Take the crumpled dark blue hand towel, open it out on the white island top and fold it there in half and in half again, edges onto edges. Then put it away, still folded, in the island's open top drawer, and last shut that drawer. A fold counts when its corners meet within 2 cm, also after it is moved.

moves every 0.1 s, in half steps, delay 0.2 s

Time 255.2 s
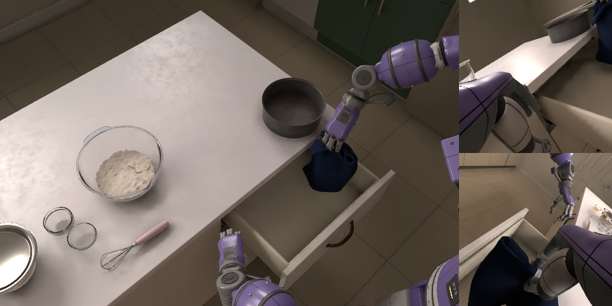C555 R584759438499600500438500422003t517534625i522552626m503551626r487547621e655670443 L510783365512595529520526405045t515483624i521423625m504423625r487422621e553704289

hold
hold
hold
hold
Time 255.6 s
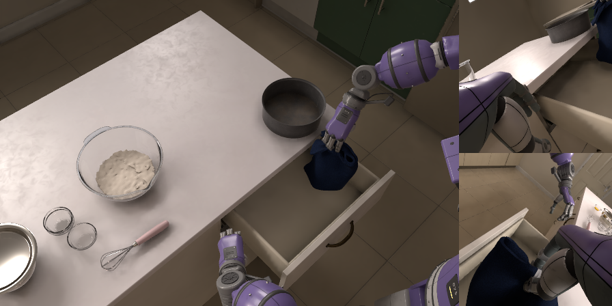C555 R584759438499600500438500422003t517534625i522552626m503551626r487547621e655670443 L510783365512595529520526405045t515483624i521423625m504423625r487422621e553704289

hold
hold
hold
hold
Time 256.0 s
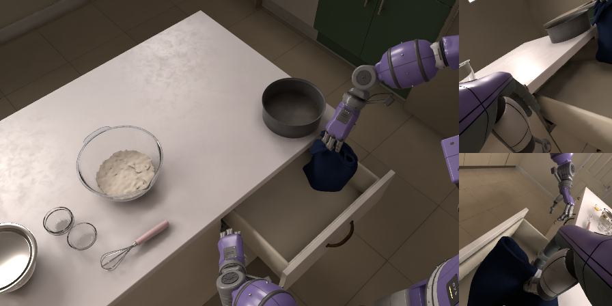C555 R584759438499600500438500422003t517534625i522552626m503551626r487547621e655670443 L510783365512595529520526405045t515483624i521423625m504423625r487422621e553704289

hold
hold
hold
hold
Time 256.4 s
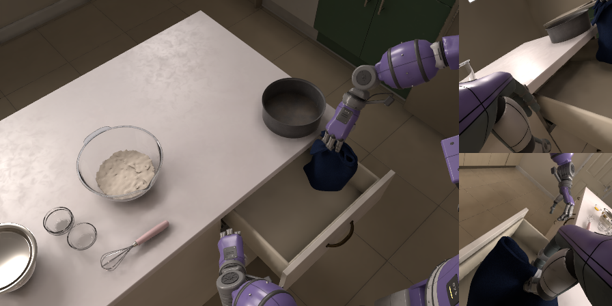C555 R584759438499600500438500422003t517534625i522552626m503551626r487547621e655670443 L510783365512595529520526405045t515483624i521423625m504423625r487422621e553704289

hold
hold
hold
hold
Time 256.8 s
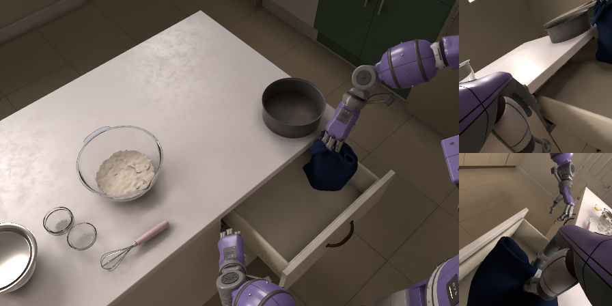C555 R584759438499600500438500422003t517534625i522552626m503551626r487547621e655670443 L510783365512595529520526405045t515483624i521423625m504423625r487422621e553704289

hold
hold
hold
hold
